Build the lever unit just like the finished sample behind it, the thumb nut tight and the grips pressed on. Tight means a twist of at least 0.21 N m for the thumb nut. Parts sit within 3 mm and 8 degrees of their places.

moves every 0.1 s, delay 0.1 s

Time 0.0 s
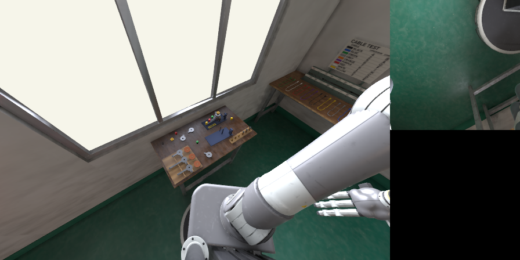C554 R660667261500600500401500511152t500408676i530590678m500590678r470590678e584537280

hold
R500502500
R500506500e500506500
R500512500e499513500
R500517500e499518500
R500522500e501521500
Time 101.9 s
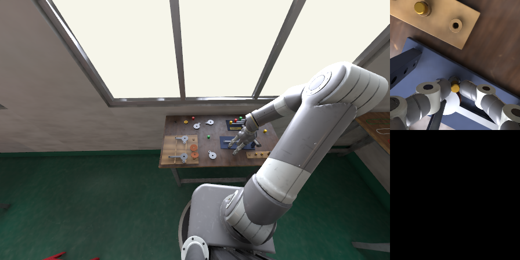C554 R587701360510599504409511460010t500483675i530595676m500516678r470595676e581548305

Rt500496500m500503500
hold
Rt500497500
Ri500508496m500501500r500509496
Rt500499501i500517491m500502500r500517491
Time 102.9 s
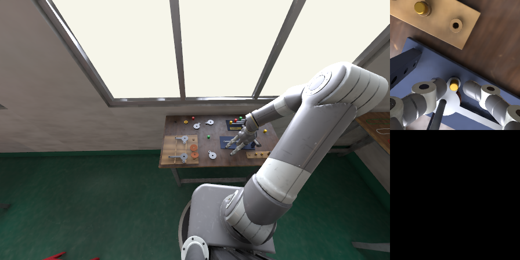C554 R587701360510599504409511460020t500477676i530620661m500521678r470622659e581548305

R500494499500498501500r500502498
R499490499499496502500r500501499
R498485498498495503500t500498500i500501499m500502500r500504497
R494481496498493503500
R486480493498491504500t500496500m500505500r500502498
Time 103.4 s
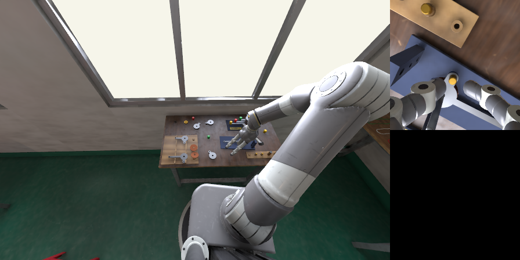C554 R585694359506600503412507453023t500476676i530624657m500522678r470624658e583545299

R472484488498491503500t500495500m500505500
R460491483498492502500
R454495482499492502500t500492500m500507500
R454496483499492502500t500496500m500504500
R455499484499492502500t500491500m500509500
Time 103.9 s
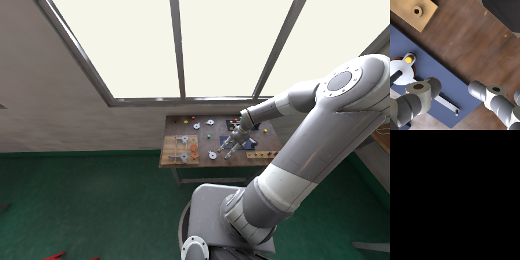C554 R565689351502600501421502439038t500468676i530624657m500530678r470625657e576539294

R453503485499491501500t500496500m500504500
R452509486499490501500t500492500m500508500
R453513488499490501500t500496500m500503500
R459514491499491501500t500493500m500506500
R465512493500492500500t500496500m500503500
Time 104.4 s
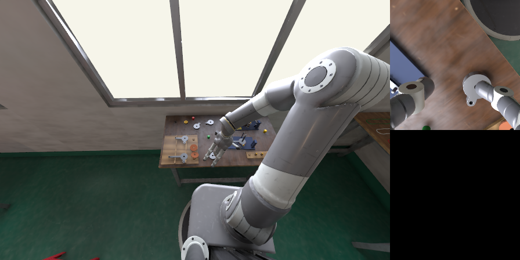C554 R539694344501600500433500426054t500460676i530624657m500538678r470625657e566540301

R476508495500494500500t500496500m500504500
R485505496500497501500
R494502498500499501500
hold
R500500500
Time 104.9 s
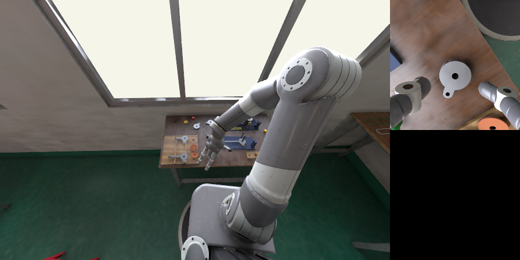C554 R532697342500600500437500422061t500457676i530624657m500541678r470625657e561541305

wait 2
R500501500
R500503500
R500506500
R499509500
R499511500
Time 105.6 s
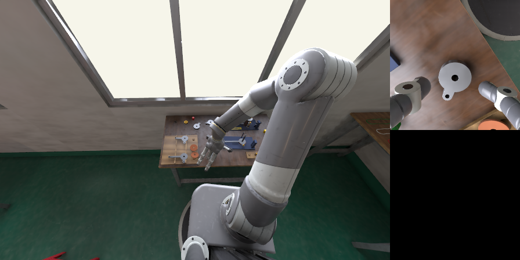C554 R532699342500600500438500422061t500457676i530624657m500541678r470625657e561542307

R499512499
R499511500
R499509501
R500506500
R499504500
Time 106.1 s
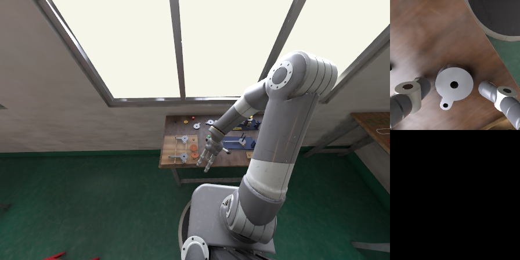C554 R531705342500600500438500422061t500457676i530624657m500541678r470625657e559545312

hold
hold
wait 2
Rt500505500m500492500
Rm500490500
Rt500505500m500495500
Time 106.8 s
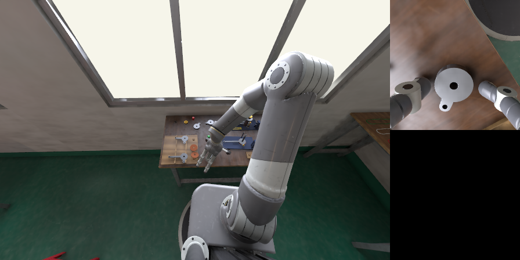C554 R531705342500600500437500422056t500458676i530624657m500538678r470625657e558546313

Rt500505500m500495500
Rt500505500
Rt500501500m500499500
Rt500507498i500497503m500489497r500497503
Rt500514496i500493506m500478493r500493506
Rt500520494i500493506m500470489r500493506
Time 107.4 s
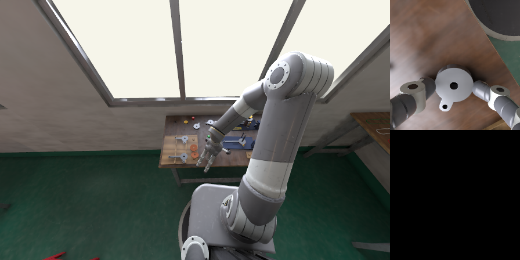C554 R531705342500600500437500422044t500464676i530622659m500531678r470622659e558546313

Ri500492506m500472490r500492506
Rt500520494i500492506m500471490r500492506
Ri500492506r500492506
Ri500492505r500492505
Ri500492505r500492505
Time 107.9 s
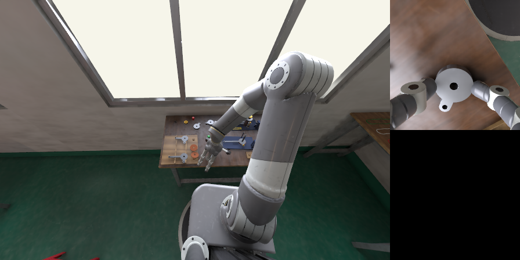C554 R531705342500600500437500422043t500465675i530610669m500531677r470610668e558546313

Ri500492505r500492505
Ri500492505r500492505
R500499500
R500498500
R500497500
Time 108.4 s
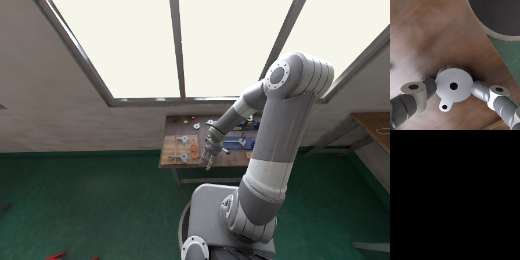C554 R531705342500600500438500422043t500465675i530600675m500531677r470600675e558546312

R501496500
R501496500
R500496500
R499497500
hold
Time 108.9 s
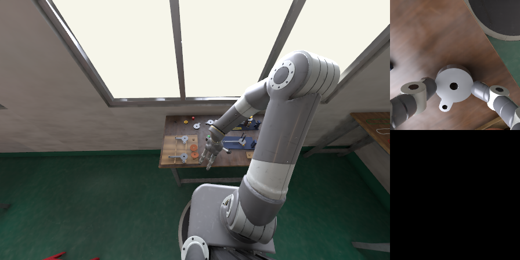C554 R531703342500600500438500422043t500465675i530599675m500531677r470600675e559544311

hold
R501495500
R502489501
R503480502
R506472503
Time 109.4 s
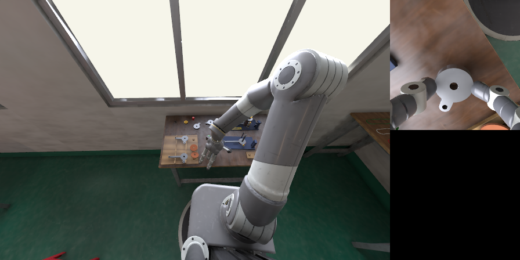C554 R532698343500600500437500422043t500465675i530599675m500531677r470600675e561542306

R513466506500504500500
R521465510500508500500
R528472515500512501500
R533480518500516501500
R536485519500517500500
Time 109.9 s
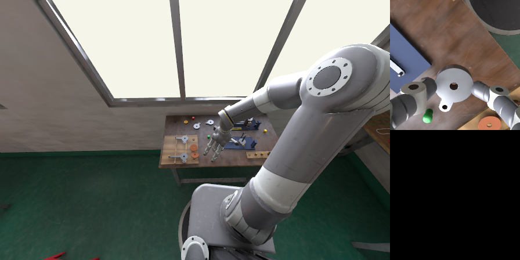C554 R544682349500600501425500434043t500465675i530599675m500531677r470600675e567535292

R536487518500517500500
R535488517500517500500
R535488517500517500500
R536489518500516499500
R536491518500514499500
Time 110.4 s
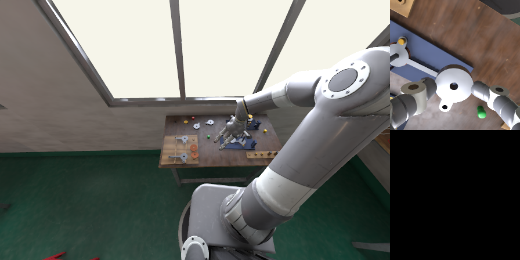C554 R564675359500600501408500462043t500465675i530599675m500531677r470600675e572536290

R534494517500510500500
R532497516500507500500
R531500514
R529503512501501499500
R525504511
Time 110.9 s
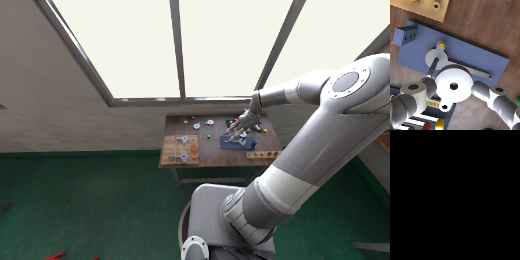C554 R582674367500600501404500473043t500465675i530599675m500531677r470600675e579540292

R521505509
R512506506
R504507502
R500505500
hold
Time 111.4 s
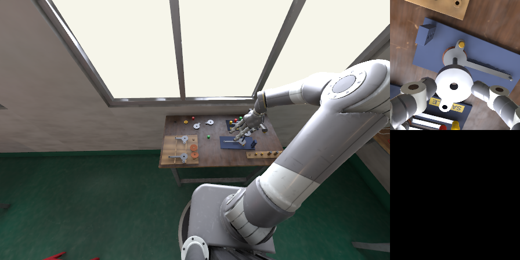C554 R588677370500600501404501473043t500465675i530599675m500531677r470600675e583543295

R500501500
hold
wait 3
R500501500
R500502500
R500503500
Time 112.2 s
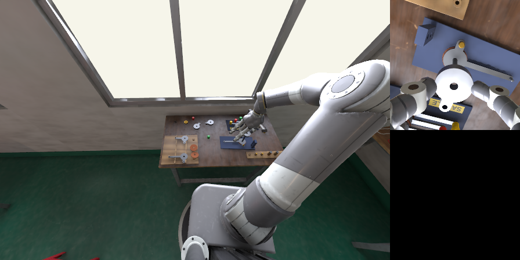C554 R587678370500600501404501473043t500465675i530599675m500531677r470600675e583543296

R500504500
R499505500
R499506500
R500506500
R500505500
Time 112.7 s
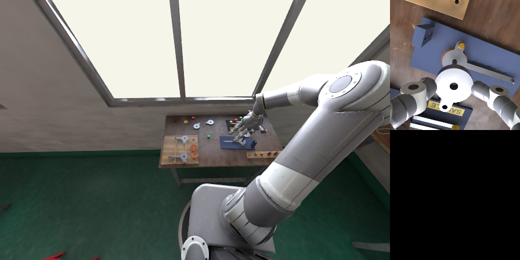C554 R587681370500600501404501473043t500465675i530599675m500531677r470600675e584544297

R500504500
hold
R500501500
hold
hold
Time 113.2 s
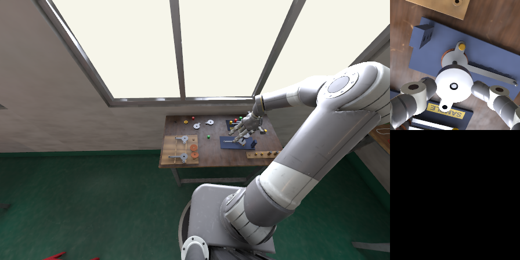C554 R587683370500600501404501473043t500465675i530599675m500531677r470600675e584545298

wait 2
R500500499
R500502499
R500503500
R500503500
R500503500
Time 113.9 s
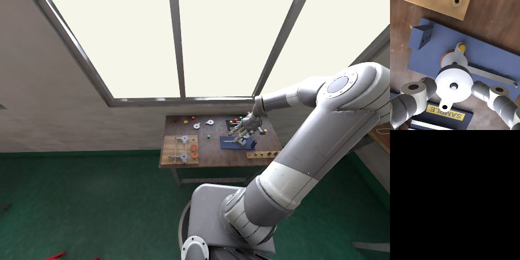C554 R587684370500600501404501473043t500465675i530599675m500531677r470600675e584546298

R500504499
R500505500
R500507500
R500509500
R500511499
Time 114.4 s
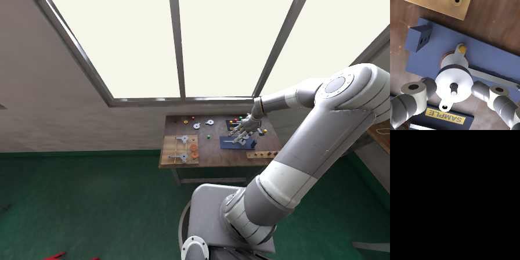C554 R587688370500600501404501473043t500465675i530599675m500531677r470600675e585547300

R501513500
R500513500
R500513500
R500513500
R500512500
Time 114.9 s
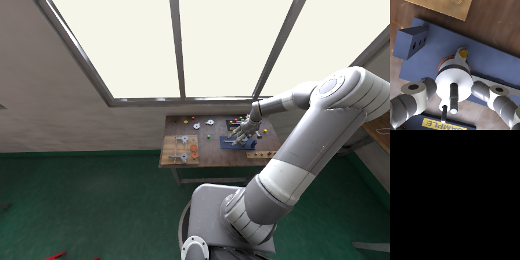C554 R587695370500600501404501473043t500465675i530599675m500531677r470600675e587551304

R500511500
R500509500
R500506500500500500500
R500504500
hold
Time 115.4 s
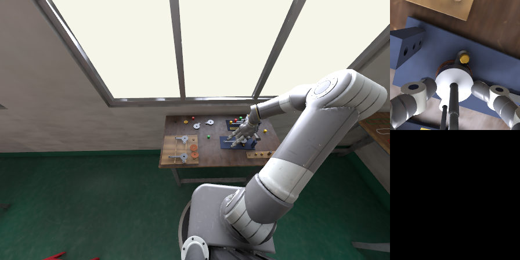C554 R587700370500600501404501473043t500465675i530599675m500531677r470600675e588554307

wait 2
Rt500510498m500485496
Rt500501500m500499500
Rt500498500m500501500
Rt500497500m500502500
Rt500496500m500503500
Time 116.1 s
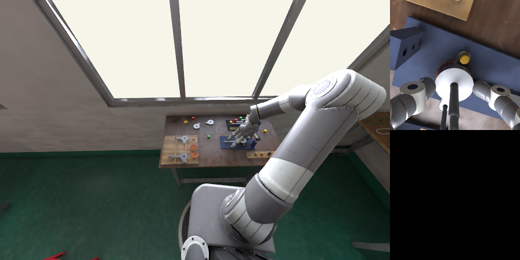C554 R587700370500600501404501473047t500462676i530599675m500533678r470600675e588554307

Rt500494500i500507496m500507500r500507496
Rt500496500i500514491r500514491
Ri500515491r500514491
Ri500514490r500514490
Ri500512490m500501500r500513490
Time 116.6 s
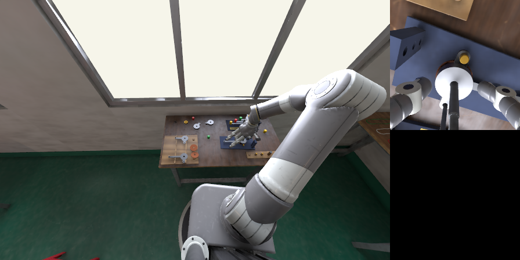C554 R587700370500600501404501473058t500458676i530615665m500540678r470614665e588554307

Ri500509492
Ri500506495r500506495
Ri500504497
hold
hold
R500497500
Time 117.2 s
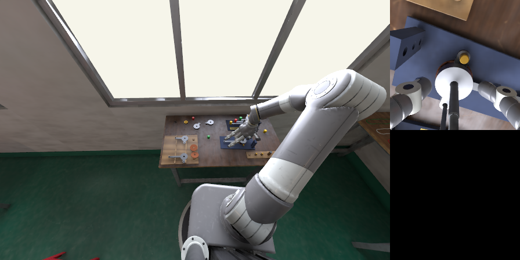C554 R587700370500600501404501473059t500458676i530625657m500540678r470624658e588554307

R500492499e502497494
R499484499
R500478499
R500472500
R500469500
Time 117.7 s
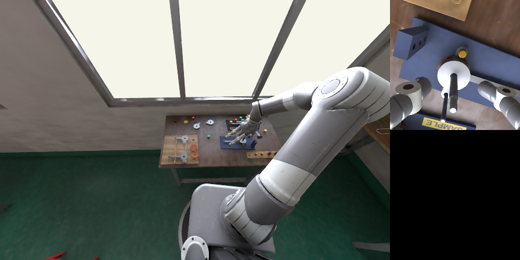C554 R587690369501600501404501473059t500458676i530625657m500540678r470624658e586548301

R500467500
R499469500499501500500
R492477499499508500500
R485487498500514500500t500499500m500501500
R482496498500517500500
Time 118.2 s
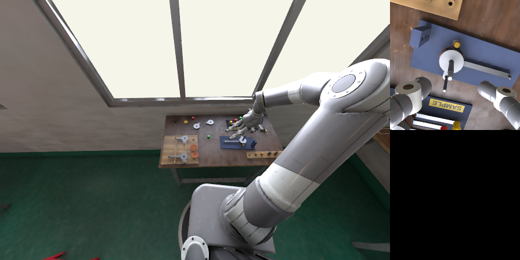C554 R584676369501600501401501484059t500458676i530625657m500540678r470624657e580541294

R482500498499518501500
R481502498499518501500
R480503498500518500500
R481502497500518500500
R481502497500518500500
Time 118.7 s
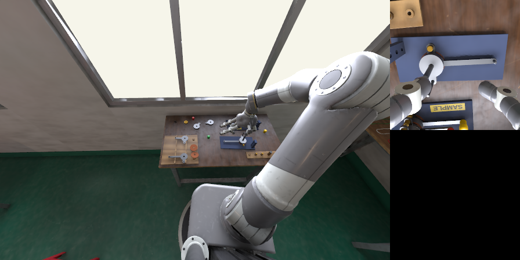C554 R573677368501600500402500519060t500457675i530625657m500541678r470624657e573539296

R481502497500518500500
R480502497500517500500t500499500m500501500
R480501498500517500500
R481501498500518500500
R481502498500518500500
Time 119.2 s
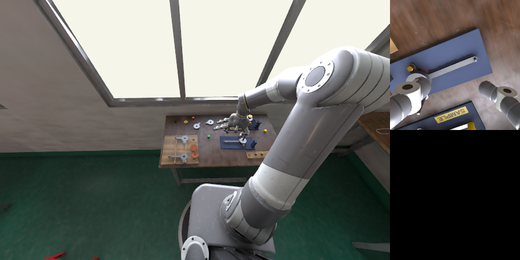C554 R562678367501600500414501552061t500457675i530625657m500541678r470624657e566538298

R481502498500518501500t500499500
R480502498500517501500
R481502497500517500500
R481502497500518500500
R481502497500518500500t500499500m500501500
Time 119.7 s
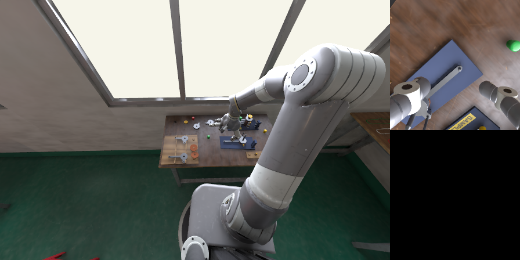C554 R552679365501600500437500578062t500456675i530625657m500541678r470624657e559537299

R481502497500518500500
R481501498500517500500
R481501498500517501500
R481502498500518501500m500501500
R481502497500518500500
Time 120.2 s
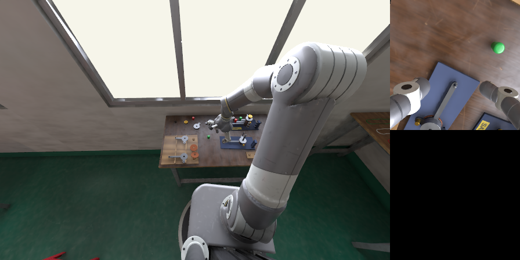C554 R541680364500600500468500595063t500456675i530625657m500542678r470624657e552536300

R480502497500518500500
R480502497500518500500
R480503497500517500500
R480504497500517500500
R479504497500518500500t500499500
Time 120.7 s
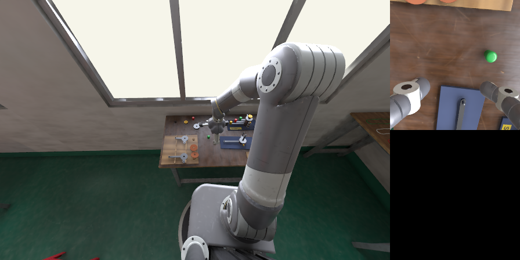C554 R530681363500600499502501600063t500456675i530625657m500543678r470624657e545536301

R479505497500518500500
R478506496500518501500
R478508496500517501500
R477509496501517500500
R475510496501518500500
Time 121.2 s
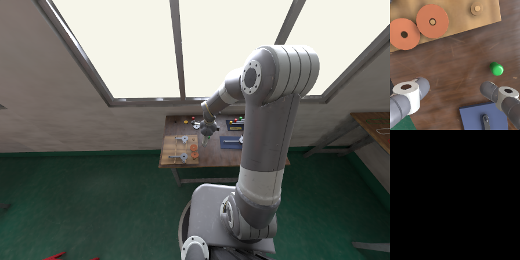C554 R518685361500600500537500593064t500455675i530625657m500543678r470624657e537538303

R474512494500518500500
R473514495500517500500
R473515495500517500500
R476514495500516500500
R479511496501514500500
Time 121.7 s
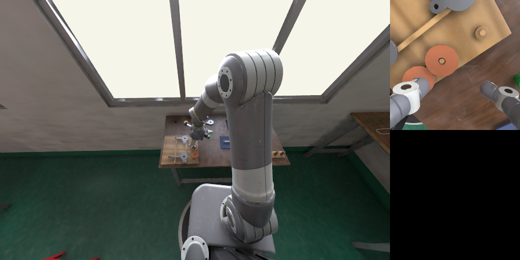C554 R503693358500600499566500576064t500455675i530625657m500543678r470624657e526542307

R486508497501509500500
R491504498500505501500
R496502499500502501500
hold
R500500499500500500500
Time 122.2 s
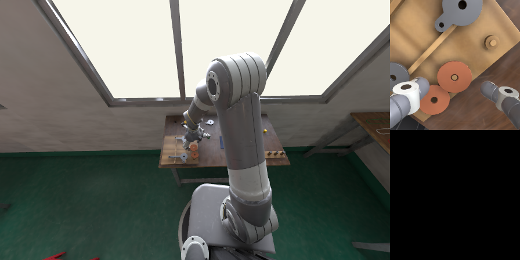C554 R499695357500600500573500569064t500455675i530625657m500543678r470624657e522543308

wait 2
R500501500
R500502500
R500505500
R501508500
R501511500
